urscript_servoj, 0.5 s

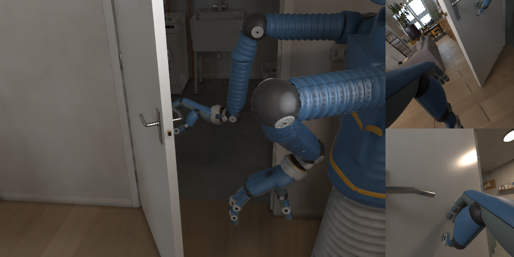R joints 100 -9 -8 93 15 77 43, 884 -264 908, 80 25 -55, 59 -54 60, 53, tips 27 36 198, 37 114 200, 7 114 200, -22 115 194. L joints 100 32 30 139 14 75 -45, 449 203 798, 0 0 -100, -100 0 0, 154, tips 26 17 196, 37 -167 198, 7 -168 200, -22 -169 194. Torso joints 330. Camera 478 1333 1701, 16 -88 -45, -99 -15 -5
servoj([1.7503, -0.1618, -0.1420, 1.6205, 0.2539, 1.3421, 0.7540]) # right
rq_move(168) # right
set_thumb([0.027, 0.036, 0.198]) # right
set_index([0.037, 0.114, 0.200]) # right
set_middle([0.007, 0.114, 0.200]) # right
set_ring([-0.022, 0.115, 0.194]) # right
servoj([1.7390, 0.5519, 0.5319, 2.4329, 0.2418, 1.3004, -0.7826]) # left
rq_move(0) # left
set_thumb([0.026, 0.017, 0.196]) # left
set_index([0.037, -0.167, 0.198]) # left
set_middle([0.007, -0.168, 0.200]) # left
set_ring([-0.022, -0.169, 0.194]) # left
set_torso([0.330])

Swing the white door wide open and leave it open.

servoj([1.8257, -0.1469, -0.0851, 1.4139, 0.2523, 1.0381, 0.7397]) # right
rq_move(166) # right
set_thumb([0.027, 0.035, 0.198]) # right
set_index([0.038, 0.115, 0.200]) # right
servoj([1.7414, 0.5539, 0.5320, 2.4359, 0.2423, 1.3005, -0.7831]) # left
set_torso([0.329])
